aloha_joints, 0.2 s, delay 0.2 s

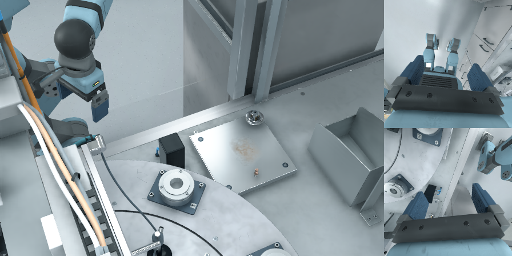R joints 109 -7 85 134 69 78 27, 210 -591 1114, -8 -3 -100, -45 89 1, 94. L joints 102 12 -68 103 -72 110 -84, 432 -18 1258, 0 0 -100, 0 -100 0, 94. Torso joints 280. Camera 125 -1321 1928, 27 55 -79, 91 -42 1
[1.776, 0.211, -1.191, 1.798, -1.263, 1.925, -1.461, 1.00, 1.896, -0.116, 1.477, 2.336, 1.201, 1.366, 0.466, 1.00, 0.280]

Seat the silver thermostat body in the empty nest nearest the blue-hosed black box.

[1.776, 0.211, -1.191, 1.798, -1.262, 1.926, -1.461, 1.00, 1.840, -0.182, 1.608, 2.306, 1.317, 1.271, 0.300, 1.00, 0.280]
